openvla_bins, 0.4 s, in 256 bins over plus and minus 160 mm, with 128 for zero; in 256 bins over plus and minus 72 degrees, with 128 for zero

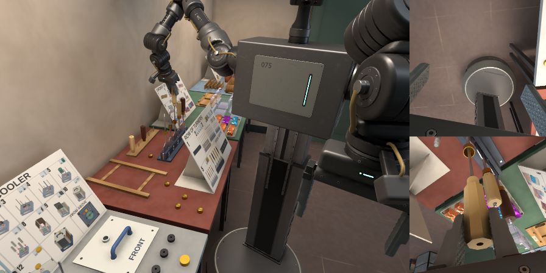R -164 -236 1308, 23 65 72, -78 -32 53, 27. L 206 131 365, -3 88 47, -83 -29 48, 110. Camera 747, 3 -88 -47

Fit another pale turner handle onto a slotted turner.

127 147 138 128 128 128 0 128 128 128 128 128 128 255
